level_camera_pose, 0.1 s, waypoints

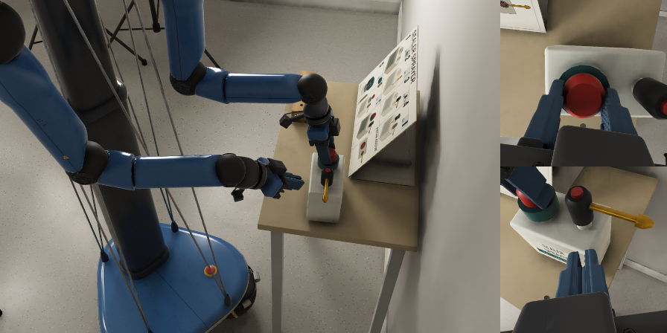R 77 1139 930, 72 62 32, 41 0 -91, 5. L 166 1148 1038, 23 97 -6, -28 0 -96, 40. Base. Camera 1326, -3 76 66, 100 4 0
R519785483572562532541500409005 L542787509523597494472500404040 B500500500

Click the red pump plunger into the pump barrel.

R519785483572562531540500408007 L542787510523597493472500404030
